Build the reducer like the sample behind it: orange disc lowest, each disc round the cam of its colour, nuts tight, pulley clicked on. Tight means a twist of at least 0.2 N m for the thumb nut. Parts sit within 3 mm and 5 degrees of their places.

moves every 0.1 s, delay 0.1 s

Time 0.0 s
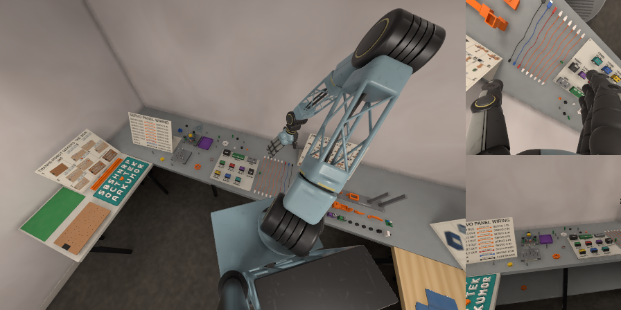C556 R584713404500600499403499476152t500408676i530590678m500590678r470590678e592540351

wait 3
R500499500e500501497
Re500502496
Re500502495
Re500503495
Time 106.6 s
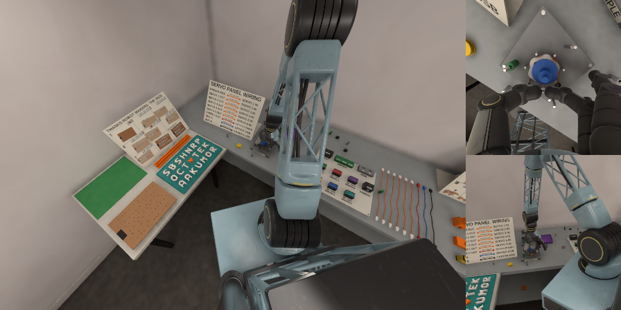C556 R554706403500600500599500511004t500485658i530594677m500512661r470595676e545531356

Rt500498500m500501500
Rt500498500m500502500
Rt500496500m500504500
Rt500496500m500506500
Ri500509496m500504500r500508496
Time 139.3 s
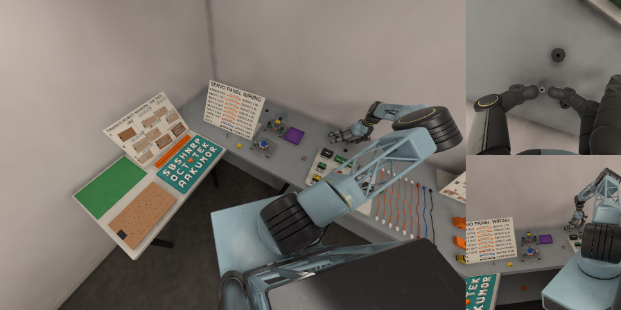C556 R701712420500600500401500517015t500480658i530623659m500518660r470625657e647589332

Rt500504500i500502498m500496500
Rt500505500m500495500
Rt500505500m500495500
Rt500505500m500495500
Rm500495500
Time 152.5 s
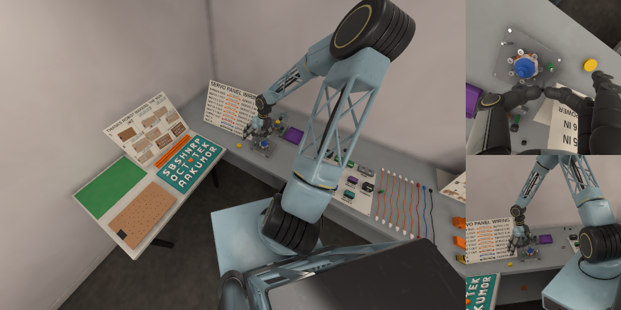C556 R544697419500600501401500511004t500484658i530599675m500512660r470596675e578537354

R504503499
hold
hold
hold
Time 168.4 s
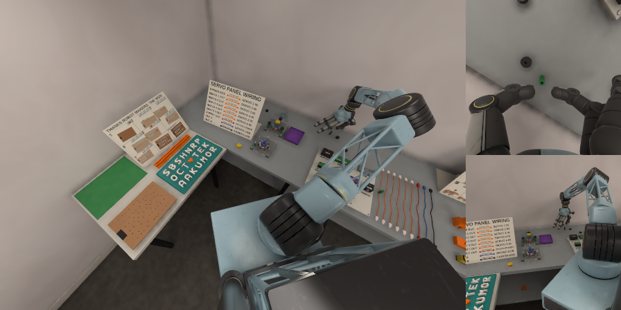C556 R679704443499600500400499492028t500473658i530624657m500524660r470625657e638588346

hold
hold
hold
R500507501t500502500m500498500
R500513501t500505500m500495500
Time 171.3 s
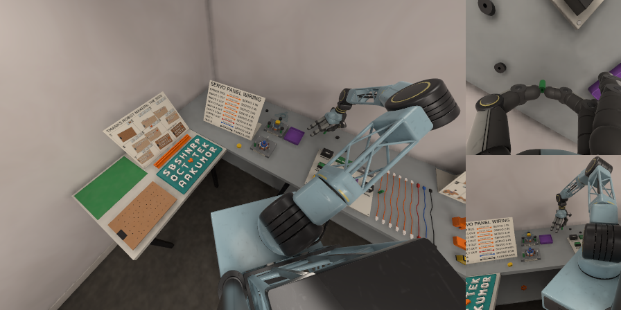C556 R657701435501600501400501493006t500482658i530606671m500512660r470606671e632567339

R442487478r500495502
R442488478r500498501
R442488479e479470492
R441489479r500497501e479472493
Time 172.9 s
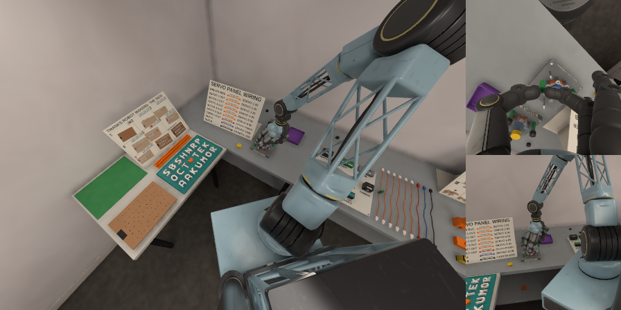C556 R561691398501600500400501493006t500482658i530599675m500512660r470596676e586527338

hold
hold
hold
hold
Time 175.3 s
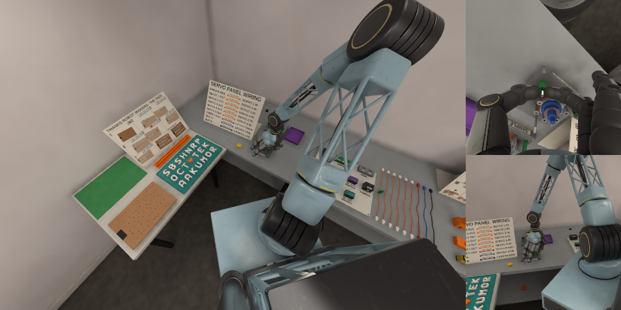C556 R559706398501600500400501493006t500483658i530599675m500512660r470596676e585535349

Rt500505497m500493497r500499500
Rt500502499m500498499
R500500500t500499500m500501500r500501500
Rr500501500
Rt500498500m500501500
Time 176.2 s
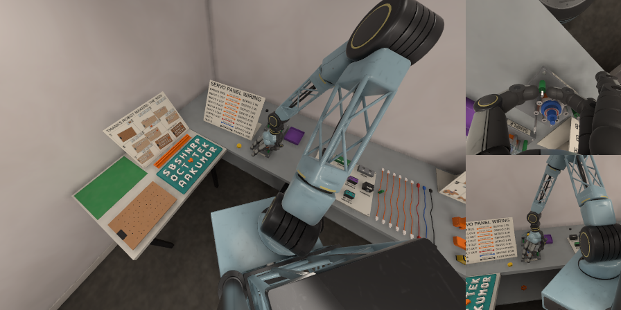C556 R559706398501600500400501493015t500479658i530611668m500517660r470609669e585535349

Ri500512490r500513490
Ri500508493r500511491
Ri500506495
R500499500t500501500
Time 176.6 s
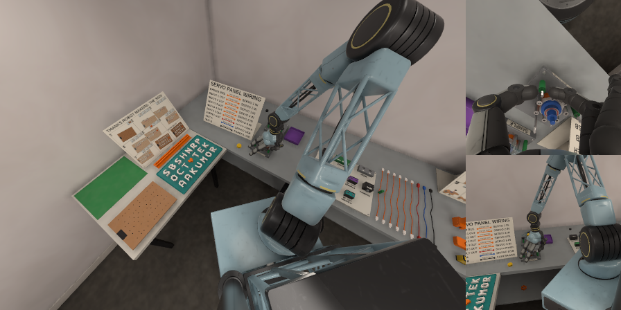C556 R559706398501600500400501493017t500478658i530623658m500519660r470623658e585535349

R500490500
R501481499r500501499
R508480496500504500500
R517484493500508500500
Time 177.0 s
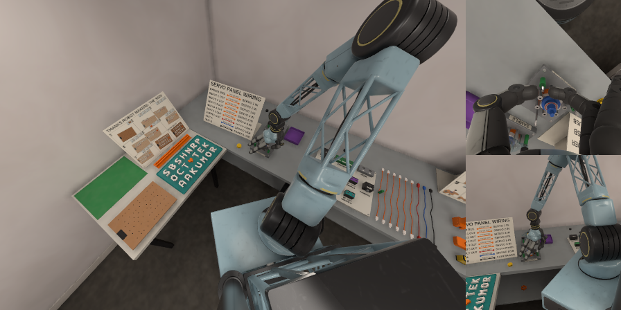C556 R560700398501600500400501495017t500479658i530624657m500519660r470624657e585531344

R530487487500514501500
R543489481500520501500
R551492477500524500500
R555494476500525500500
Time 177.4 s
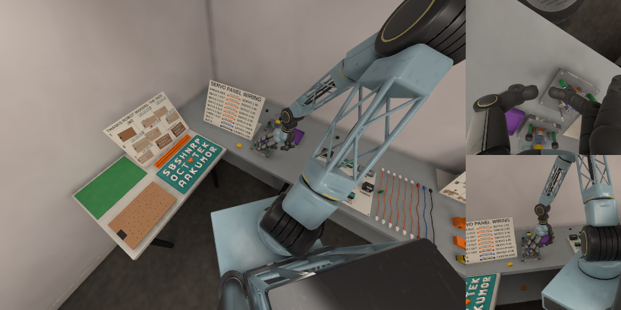C556 R577695390500600500403500523017t500479658i530624657m500519660r470624657e590525332

R555496475500526500500
R557496475500526500500e518496475
R556497475499526500500
R557498475499526500500
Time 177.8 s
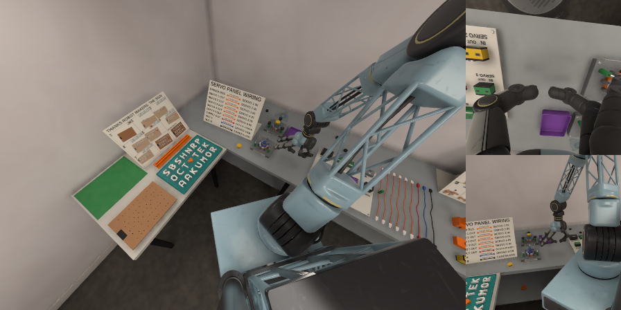C556 R602693379500600500420500560017t500479658i530624657m500519660r470624657e598523321

R556499475500526500500
R556500475500526499500
R556500475500526499500
R555501475500526500500
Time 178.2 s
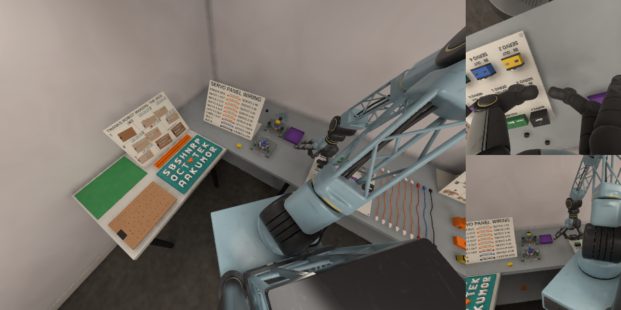C556 R627693368500600500449500586017t500479658i530624657m500519660r470624657e605524313

R556501475500526500500
R556501475500526499500
R556502476500526499500
R556502476500526500500e520510488
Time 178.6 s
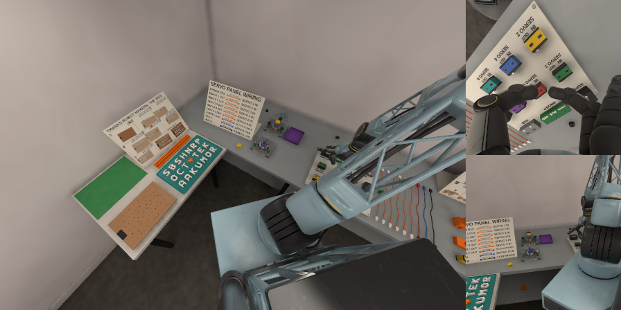C556 R651694358500600501488499599017t500479658i530624657m500519660r470624657e613527307

R556503475500526500500e521512489
R556504475500526499500e519513492
R555505475500526499500e519515494
R555505475500526499500e520516494
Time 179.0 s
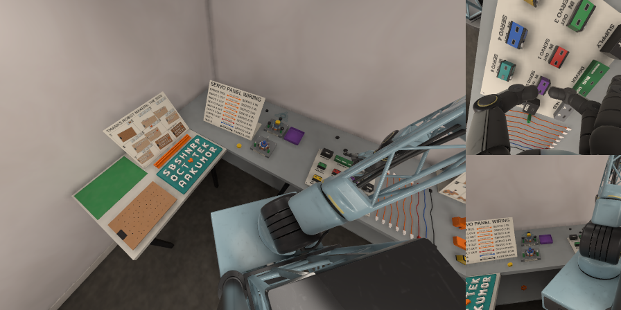C556 R676695347499600500528500596017t500479658i530624657m500519660r470624657e622533302

R556506476500526499500
R555507476500525499500
R553510477500524499500
R548512478500523499500
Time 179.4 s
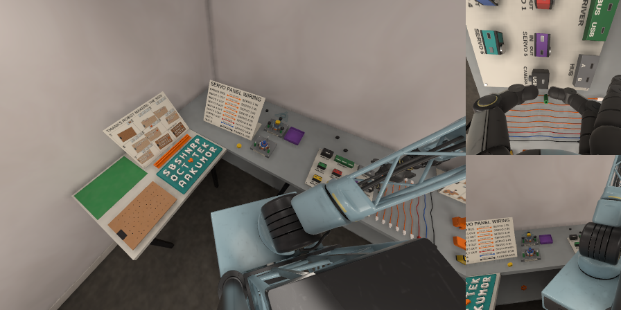C556 R700699336500600500562500578017t500479658i530624657m500519660r470624657e632542301

R536514484500517499500
R524514490500511499500
R511508495500505499500
hold
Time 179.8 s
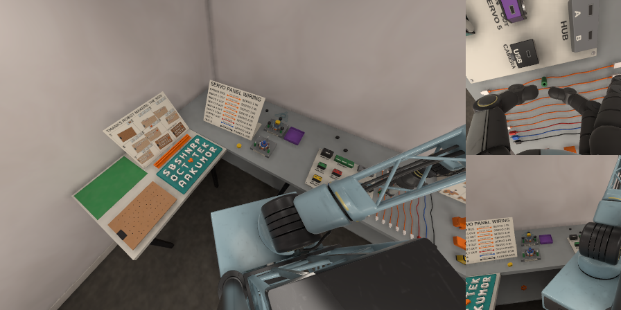C556 R712704331500600500576500565017t500479658i530624657m500519660r470624657e638550301

hold
R499500501
hold
hold
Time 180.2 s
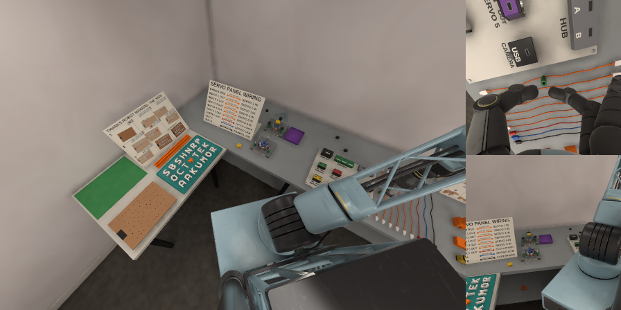C556 R712704331500600500576500565017t500479658i530624657m500519660r470624657e638549301

hold
R501507501
R502513501500501500500
R502515500
R501513500
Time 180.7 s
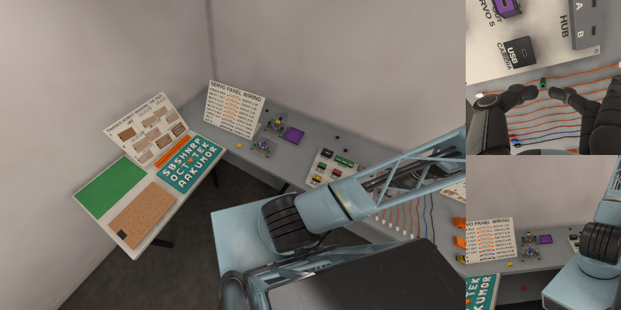C556 R712709331500600500576500564017t500479658i530624657m500519660r470624657e640552302

R500510500
R500507500
hold
hold
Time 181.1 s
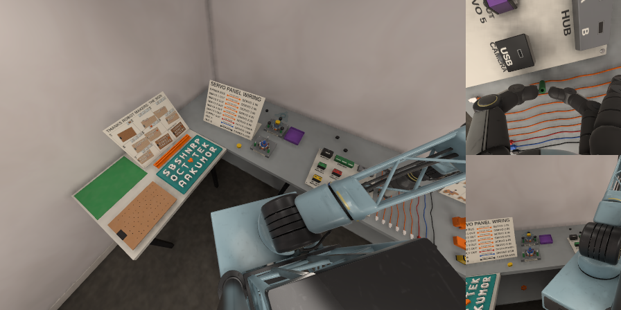C556 R713712331500600500576500564017t500479658i530624657m500519660r470624657e642554303

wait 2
Rt500503500m500496500
Rt500505500m500495500
Rm500495500
Rt500504500m500495500
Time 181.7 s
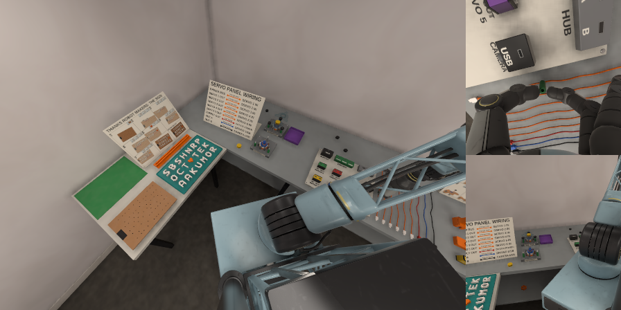C556 R713712331500600500576500564009t500483658i530624657m500515660r470624657e642554303

Rt500503500m500495500
Rt500499500m500499500
Rt500501498i500499501m500496497r500498502
Rt500502498i500496503m500495497r500495505
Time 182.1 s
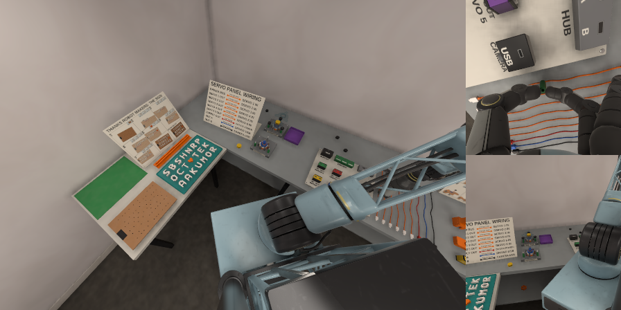C556 R713712331500600500576500564006t500483658i530624658m500513660r470624657e642554303

R500494500t500504498i500495504m500495497r500493506
R500482500i500495504m500494497r500492506
R498473501t500505498i500492506r500494505
R494472503i500492506m500493496r500492506
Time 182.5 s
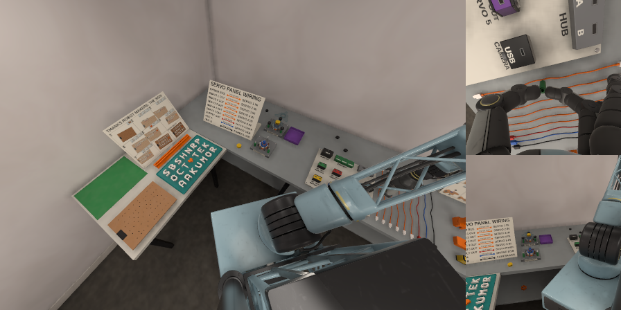C556 R712705331501600500576499564006t500483658i530617663m500513660r470616664e639550302

R486476509500502500500t500506497i500492506m500492496r500492505
R473481517500504501500i500492505m500491496r500495503
R461484524499505501500t500507496i500492505m500490495r500494503
R453487529499506500500i500492505r500492505e472477517
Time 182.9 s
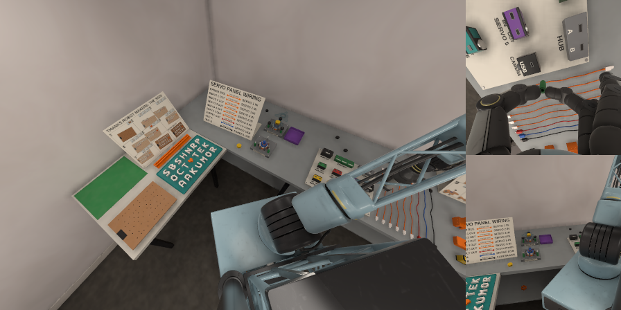C556 R701696338500600500580500560006t500483658i530607670m500513660r470608670e630541306

R449489531500507500500i500492504r500492505
R448490531500507501500i500494503r500492504
R448492532500507501500
R447493533500507501500i500495502
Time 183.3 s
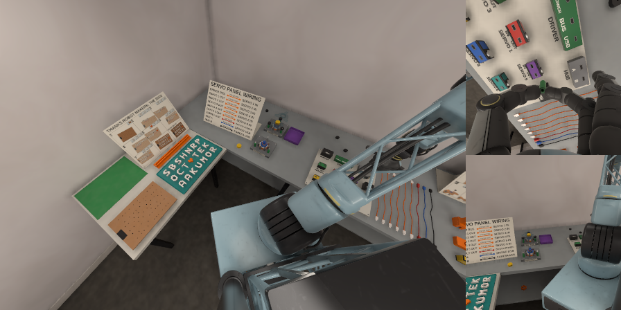C556 R682693350501600500585499553006t500483658i530599674m500513660r470599675e620534311

R448494533500507501500r500497501
R448494532500507501500
R448495532500507501500
R447495532500507500500
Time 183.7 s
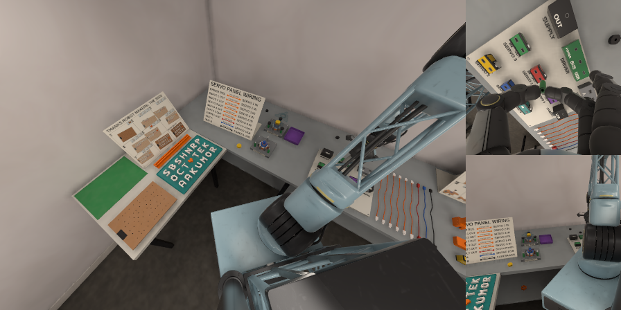C556 R656690366500600500591500541006t500483658i530595676m500513660r470595676e602526322

R447496532500507500500
R448496533500507501500
R448497532500507501500
R448497532500507501500
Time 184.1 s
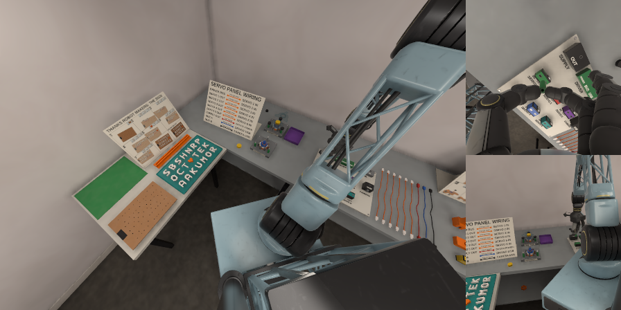C556 R636688378500600500595500532006t500483658i530595676m500513660r470595676e591524329

R447497532500507501500
R447498533501507501500e472498514
R448499533501507500500e472499514
R448499532500507500500e471501515
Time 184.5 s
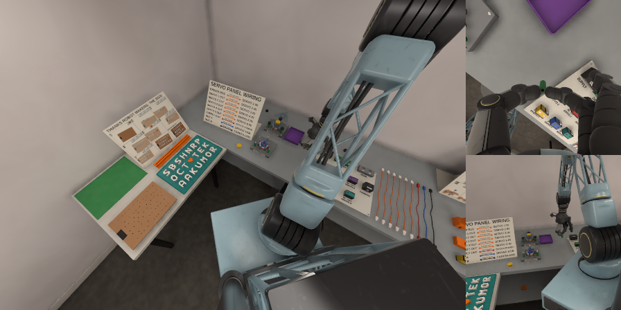C556 R610687394500600500598500520006t500483658i530595676m500513660r470595676e574522338

R447499532500507501500
R448500532500507501500
R448501532500507501500
R447503532501507500500
